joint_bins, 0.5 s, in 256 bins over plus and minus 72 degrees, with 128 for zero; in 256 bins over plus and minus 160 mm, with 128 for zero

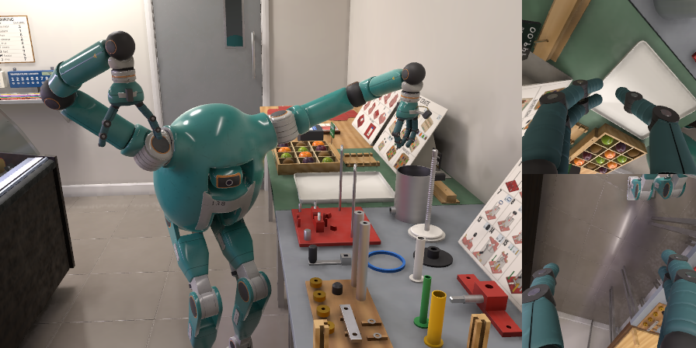R joints 70 135 1 109 144 -113 -55, 288 -350 307, 0 0 -100, 0 100 0, 126, tips 0 -75 146, 12 74 147, -12 74 147. L joints 123 115 -73 91 -73 114 -73, 389 535 180, -8 -2 -100, 17 -99 0, 16, tips 0 17 146, 12 -15 146, -12 -16 147. Torso joints 334. Base. Camera 1534 -638 629, -83 45 -33, 48 87 -2

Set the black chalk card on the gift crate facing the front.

128 128 128 128 128 128 128 255 128 128 128 128 128 128 128 128 128 84 125 166 113 125 129 94 32 128 128 128 128 128 128 128 128 128 128 128 128 128
